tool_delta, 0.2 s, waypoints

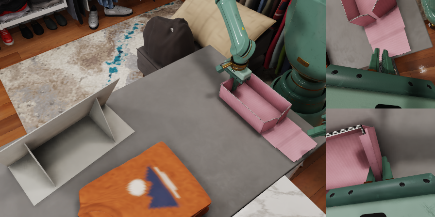R 292 908 846, 1 100 -1, -57 1 82, 9. L 504 823 550, -47 84 27, 87 49 -2, 8. Base. Camera 925, 0 78 62, 100 0 0

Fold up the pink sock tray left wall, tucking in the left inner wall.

R500478500501500500495 L472522493509508515492 B500500500
